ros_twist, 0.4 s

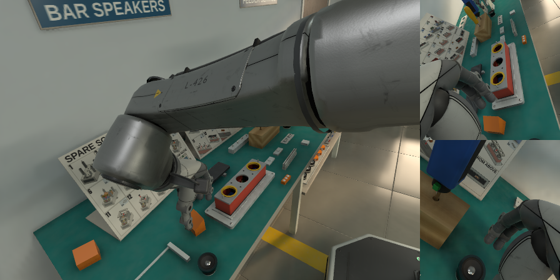R 555 -351 91, 1 1 -100, 99 -16 1, 61, tips 12 12 134, 25 89 135, 7 90 135, -11 43 71. L 567 485 218, 0 0 -100, -21 98 0, 66, tips 12 -10 134, 26 -92 135, 7 -92 135, -11 -44 71. Base. Camera 346 744 565, 48 -73 -49, -86 -49 -11

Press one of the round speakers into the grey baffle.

right_twist: {linear: {x: 0.020, y: -0.006, z: -0.077}, angular: {x: 0.00, y: 0.00, z: 0.00}}
right_gripper: {position: 0.062}
right_thumb: {thumb_x: 0.000, thumb_y: 0.000, thumb_z: 0.000}
right_index: {index_x: 0.000, index_y: 0.000, index_z: 0.000}
right_middle: {middle_x: 0.000, middle_y: 0.000, middle_z: 0.000}
right_ring: {ring_x: 0.000, ring_y: 0.000, ring_z: 0.000}
left_twist: {linear: {x: 0.000, y: 0.000, z: 0.000}, angular: {x: 0.00, y: 0.00, z: 0.00}}
left_gripper: {position: 0.066}
left_thumb: {thumb_x: 0.000, thumb_y: 0.000, thumb_z: 0.000}
left_index: {index_x: 0.000, index_y: 0.000, index_z: 0.000}
left_middle: {middle_x: 0.000, middle_y: 0.000, middle_z: 0.000}
left_ring: {ring_x: 0.000, ring_y: 0.000, ring_z: 0.000}
cmd_vel: {linear: {x: 0.000, y: 0.000}, angular: {z: 0.000}}
